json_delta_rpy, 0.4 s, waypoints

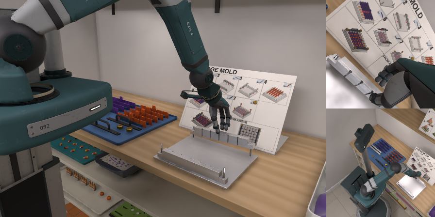R 321 558 932, 17 -4 -98, 21 98 0, 28, tips 16 25 124, 24 68 126, 7 68 125. Base. Camera 574 -302 1309, -48 82 -33, 86 50 0

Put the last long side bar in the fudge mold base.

{"arm": {"position": {"x": -1.2, "y": -0.3, "z": 21.3}, "rotation": {"roll": 0.0, "pitch": -0.1, "yaw": 0.0}, "grip": 0.30, "thumb": {"thumb_x": 0.2, "thumb_y": -0.1, "thumb_z": 0.2}, "index": {"index_x": 0.0, "index_y": -0.1, "index_z": 0.0}, "middle": {"middle_x": 0.0, "middle_y": -0.1, "middle_z": 0.0}}}
